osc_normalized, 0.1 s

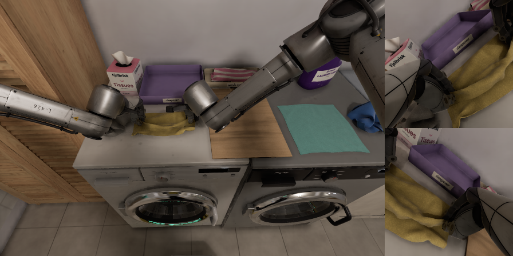R 638 9 20, 1 1 -100, 100 9 1, 0, tips 18 47 132, 25 61 135, 6 59 134, -11 56 132. L 626 206 20, 1 -1 -100, -100 9 -1, 0, tips 18 -46 132, 24 -62 134, 6 -60 134, -12 -59 131. Base. Head 0 49. Camera 134 1 552, 66 0 -76, 0 -100 0

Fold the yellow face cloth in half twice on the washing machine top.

[0.000, -0.001, -0.008, 0.000, 0.000, 0.000, 1.00, 0.000, 0.000, 0.000, 0.000, 0.000, 0.000, 0.000, 0.000, 0.000, 0.000, 0.000, 0.000, 0.001, 0.000, -0.004, 0.000, 0.000, 0.000, 1.00, 0.000, 0.000, 0.000, 0.000, 0.000, 0.000, 0.000, 0.000, 0.000, 0.000, 0.000, 0.000, 0.000, 0.000, 0.000, 0.000, 0.000]
